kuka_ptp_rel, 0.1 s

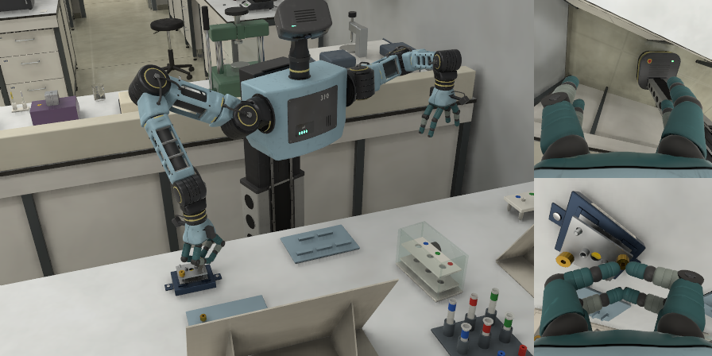R joints 34 130 -75 129 -76 38 70, 239 -480 52, 13 4 -99, -30 96 0, 5, tips 19 -11 109, 19 11 109, -19 6 107, -19 -6 108. L joints 97 110 -77 134 -78 106 -64, 279 403 211, 0 0 -100, 0 -100 0, 112, tips 19 66 131, 19 -66 131, -19 -66 131, -19 66 131. Torso joints 756. Base. Camera 1361 -1053 988, -72 50 -48, 59 81 -4

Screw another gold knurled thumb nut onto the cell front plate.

R: PTP_REL {A1 -2.35, A2 0.56, A3 1.42, A4 0.33, A5 -2.13, A6 -0.74, A7 15.08}
R: GRIP(0.0)
L: PTP_REL {A1 0.05, A2 -0.02, A3 0.09, A4 -0.01, A5 0.08, A6 0.10, A7 0.03}
